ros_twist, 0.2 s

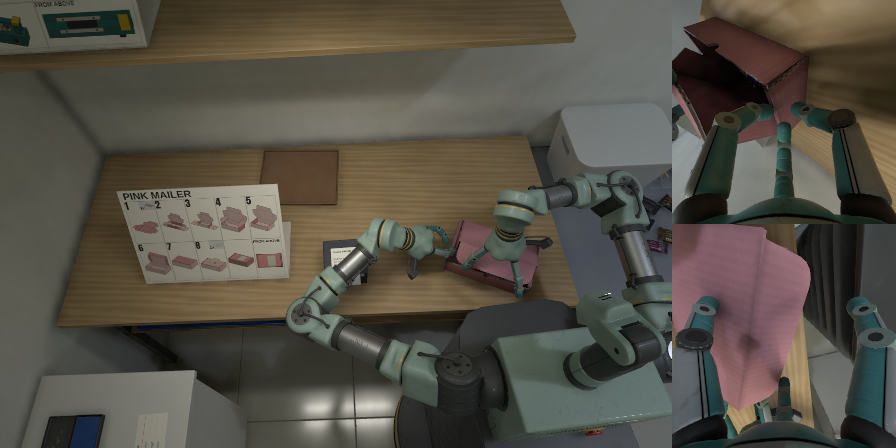R 322 11 135, -17 -8 -98, -71 70 6, 142, tips 0 -83 147, 71 41 147, -71 41 147. L 432 116 67, 6 -78 -62, -6 62 -79, 21, tips 0 18 146, 14 -14 147, -16 -9 146. Base. Camera -106 439 1192, 50 -2 -86, -11 -99 -4

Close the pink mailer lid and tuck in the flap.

right_twist: {linear: {x: 0.012, y: 0.007, z: -0.026}, angular: {x: -0.17, y: -0.10, z: -0.42}}
right_gripper: {position: 0.142}
right_thumb: {thumb_x: 0.000, thumb_y: 0.000, thumb_z: 0.000}
right_index: {index_x: 0.000, index_y: 0.000, index_z: 0.000}
right_middle: {middle_x: 0.000, middle_y: 0.000, middle_z: 0.000}
left_twist: {linear: {x: 0.000, y: 0.000, z: 0.000}, angular: {x: 0.00, y: 0.00, z: 0.00}}
left_gripper: {position: 0.022}
left_thumb: {thumb_x: 0.000, thumb_y: 0.000, thumb_z: 0.000}
left_index: {index_x: 0.000, index_y: 0.000, index_z: 0.000}
left_middle: {middle_x: 0.000, middle_y: 0.000, middle_z: 0.000}
cmd_vel: {linear: {x: 0.000, y: 0.000}, angular: {z: 0.00}}
